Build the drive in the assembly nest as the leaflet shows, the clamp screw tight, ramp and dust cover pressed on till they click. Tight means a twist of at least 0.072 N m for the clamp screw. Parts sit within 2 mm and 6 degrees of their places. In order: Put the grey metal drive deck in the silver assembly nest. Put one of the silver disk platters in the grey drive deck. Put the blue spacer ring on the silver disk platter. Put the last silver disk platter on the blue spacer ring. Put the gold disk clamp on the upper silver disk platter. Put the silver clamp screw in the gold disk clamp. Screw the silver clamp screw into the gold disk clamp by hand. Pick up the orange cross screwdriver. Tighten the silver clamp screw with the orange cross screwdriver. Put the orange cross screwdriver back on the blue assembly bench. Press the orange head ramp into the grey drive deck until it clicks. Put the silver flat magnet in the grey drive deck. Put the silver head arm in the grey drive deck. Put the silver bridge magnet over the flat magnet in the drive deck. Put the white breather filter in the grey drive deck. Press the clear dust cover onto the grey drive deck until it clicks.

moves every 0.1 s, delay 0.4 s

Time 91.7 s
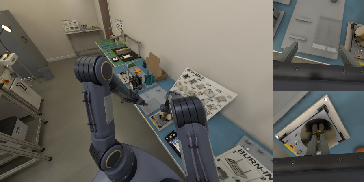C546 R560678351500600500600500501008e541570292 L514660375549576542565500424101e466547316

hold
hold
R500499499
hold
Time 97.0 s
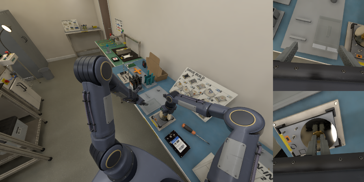C546 R560678350500600500595500531008e597585290 L514659375549576542565500424101e465547316

R500499499500556499500e490492501
R500499499500556500500
R500499499500556500500
R500499499500555500500
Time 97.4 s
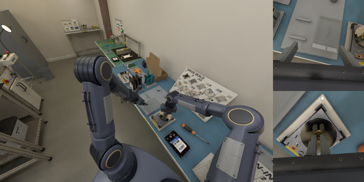C546 R560678351500600500598500482008e594582290 L514659375549576542565500424101e465547316

R500499499500557500500
R500499499500556500500
R500499499500557500500
R500499499500555500500
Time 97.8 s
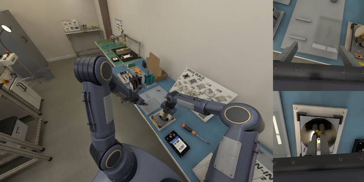C546 R560678350500600500557500418008e590579290 L514659375549576542565500424101e465547316

R500499499500556500500
R500499499500556499500
R500499499500557499500
R500499500500557500500
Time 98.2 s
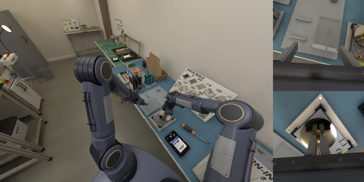C546 R560678350500600500480500402008e584574290 L514659375549576542565500424101e465547316

R500499500501556500500
R500499500501555500500
R501499500501555500500
R501499500500555500500
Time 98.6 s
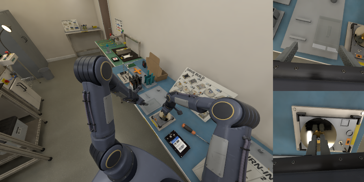C546 R560678350500600500416500446008e577571291 L514659375549576542565500424101e465547316

R501499500500556500500
R501499500500557499500
R501499500501555499500
R501499500501555499500
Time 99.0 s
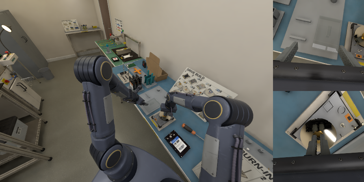C546 R560678350500600500402500522008e569569291 L514659375549576542565500424101e465547316

R501499499501555500500
R501499499500556500500
R501499499500555499500
R502499499500556499500
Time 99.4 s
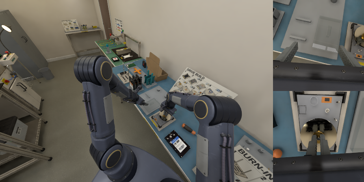C546 R560678350500600499447500585008e561568292 L514659375549576542565500424101e466547316

R501499499500555499500
R501499499500556500500
R501499499500557500500
R501499498500556499500
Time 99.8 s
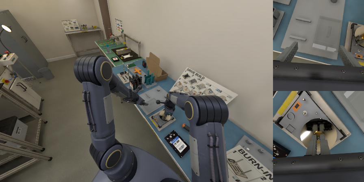C546 R560678350500600500524500597008e552568292 L514659375549576542565500424101e465547316

R501499498500556499500
R501499498500552499500
R501499499500533500500
R500499499500513500500
